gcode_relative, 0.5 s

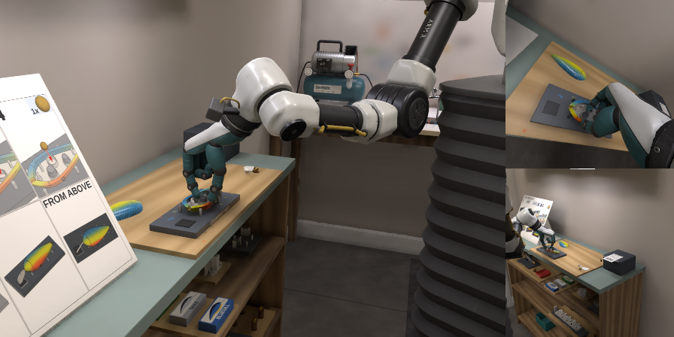R 555 -331 53, 0 0 -100, 27 -96 0, 8, tips 15 30 125, 16 64 126, 6 43 74, -10 41 66, -21 39 60. Base. Camera 1061 358 352, -64 -71 -28, -75 66 3

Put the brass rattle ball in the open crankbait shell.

G91 G1 X-31.9 Y-17.7 Z32.2 A1.4 B-5.9 C-2.7 S8.5
